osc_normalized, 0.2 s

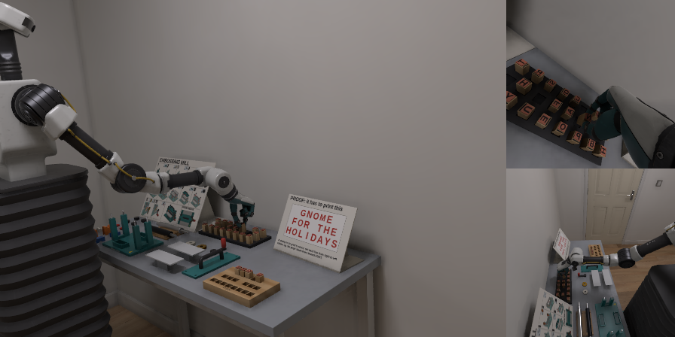R 607 -329 63, 0 0 -100, 100 4 0, 4, tips 15 33 124, 17 61 126, 7 44 68, -10 40 60, -21 39 55. Base. Camera -437 -1559 595, 66 72 -20, 72 -68 -8

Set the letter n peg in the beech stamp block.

[-0.048, -0.075, 0.101, 0.012, -0.009, 0.013, 1.00, 0.000, 0.000, 0.000, 0.000, 0.000, 0.000, 0.000, 0.000, -0.013, 0.001, -0.001, -0.011, -0.003, 0.000, -0.007, 0.000, 0.000, 0.000]
